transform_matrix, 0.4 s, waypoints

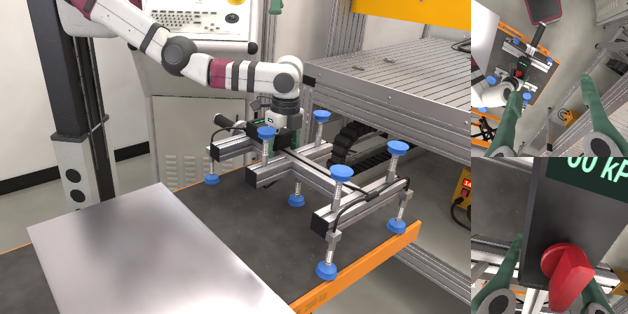R 570 -243 955, 2 -2 -100, 71 71 0, 76. L 523 -54 1279, 0 0 -100, 0 100 0, 100. Camera 570 -1080 1403, -12 87 -48, 99 15 2
right matrix: -0.707 0.707 0.018 0.570 0.707 0.707 -0.016 -0.243 -0.024 0.001 -1.000 0.955; gripper: 0.076
left matrix: -1.000 -0.001 0.001 0.523 -0.001 1.000 -0.001 -0.054 -0.001 -0.001 -1.000 1.279; gripper: 0.100

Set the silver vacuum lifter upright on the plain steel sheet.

right matrix: -0.707 0.707 0.014 0.572 0.707 0.707 -0.019 -0.245 -0.023 -0.003 -1.000 0.954; gripper: 0.066
left matrix: -1.000 -0.001 -0.001 0.523 -0.001 1.000 0.001 -0.055 0.001 0.001 -1.000 1.279
